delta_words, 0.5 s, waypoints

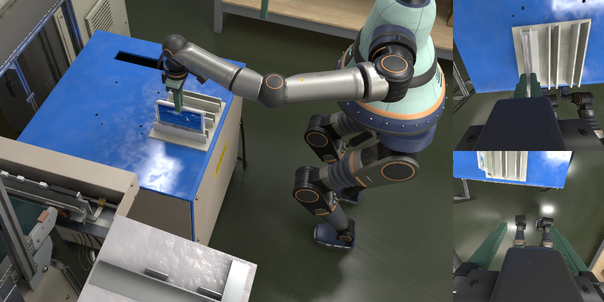R 141 759 1060, 0 100 0, 28 0 96, 80. L -106 1027 918, 0 100 0, 28 0 96, 6. Camera 1172, 3 81 59, 100 -4 0

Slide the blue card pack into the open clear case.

R right 0 L down 4 away 1 open 15
